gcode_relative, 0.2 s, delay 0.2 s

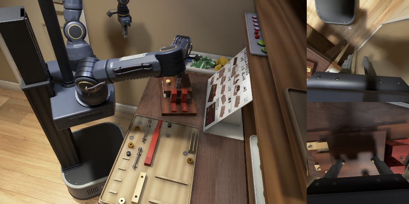R 511 -144 858, 0 0 -100, -36 -93 0, 87. L 361 299 936, 0 -1 -100, 0 100 -1, 30. Base. Camera 1 -945 1601, 30 65 -70, 92 -39 3

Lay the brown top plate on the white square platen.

T1 G91 G1 X0.2 Y-0.6 Z-4.9 A0.0 B0.0 C0.0 S77.3
